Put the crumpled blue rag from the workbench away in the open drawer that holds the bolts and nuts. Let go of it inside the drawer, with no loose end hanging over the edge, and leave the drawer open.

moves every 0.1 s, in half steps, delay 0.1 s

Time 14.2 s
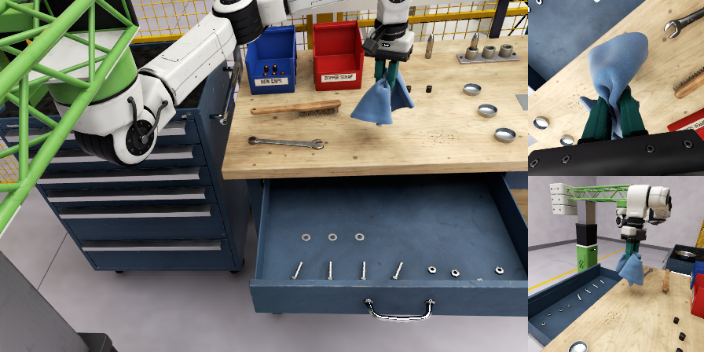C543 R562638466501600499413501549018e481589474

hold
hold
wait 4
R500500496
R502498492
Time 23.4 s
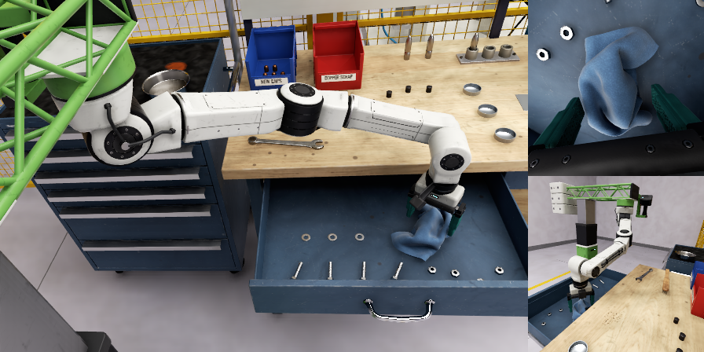C543 R586706415500600500423500564094e509627435

R500448498
R500440496
R498434498
R498428498
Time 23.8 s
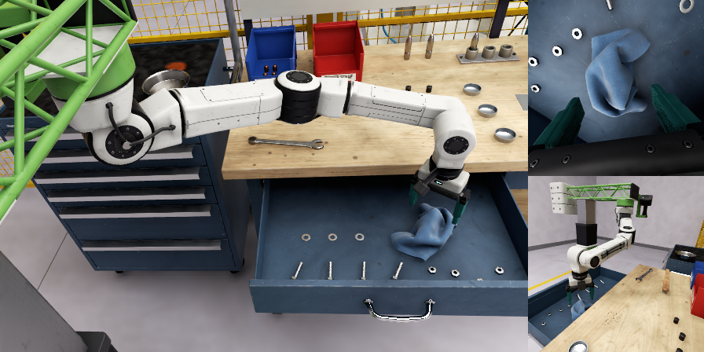C543 R586694415500600500423500564094e509621439

R496424498e499456518
R494420500
R490418504
R484418505
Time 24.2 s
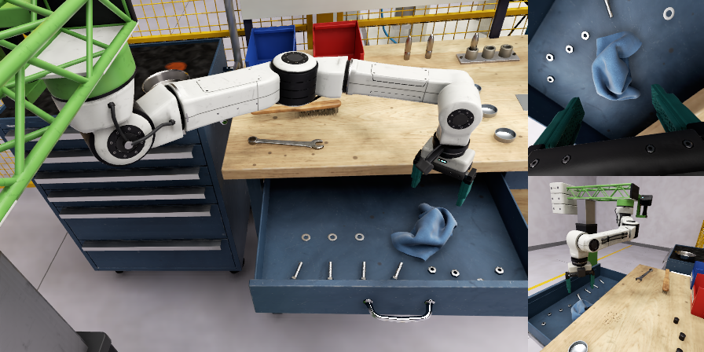C543 R585678415500600500423500564094e508612443

R480418507
R478420509500498500500e485454527
R477422511
R473426515
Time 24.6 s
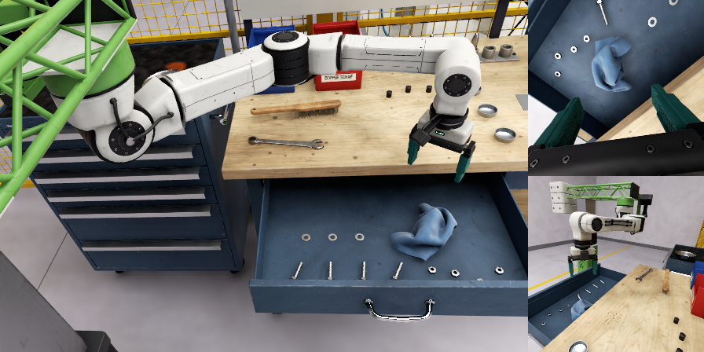C543 R581660417501600500423500563094e505604449

R465434518
R459438522
R453446524e466468541
R453454526
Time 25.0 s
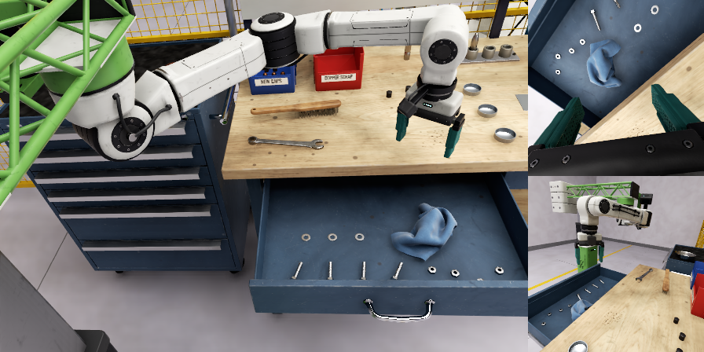C543 R573646421501600500422500563094e500596456

R455460524
R457468524
R459474526
R461480524
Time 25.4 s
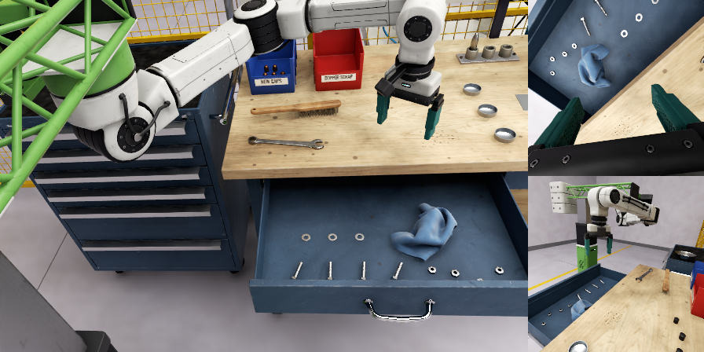C543 R563638427501600500422501563094e492592465

R465484518e471488525
R469488515
R475490511
R484492507
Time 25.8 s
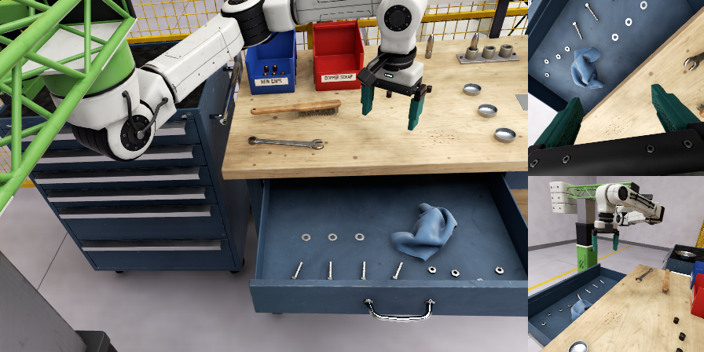C543 R556635431501600500422500563094e486590470

R490496506
R496498502
hold
hold
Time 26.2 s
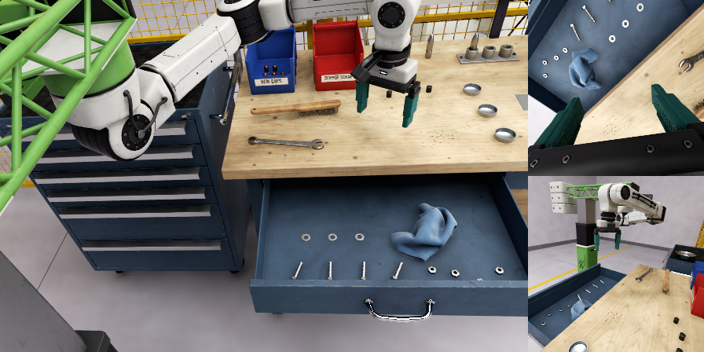C543 R554634432500600500422500563094e484589472

hold
hold
hold
hold
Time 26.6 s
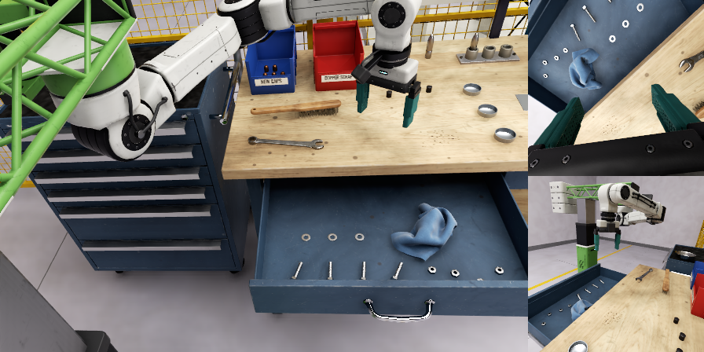C543 R554634432500600500422500563094e484589472

hold
hold
hold
hold
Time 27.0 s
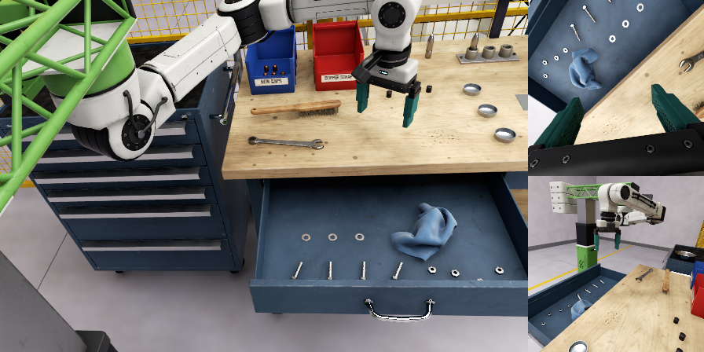C543 R554634432500600500422500563094e484589472

done
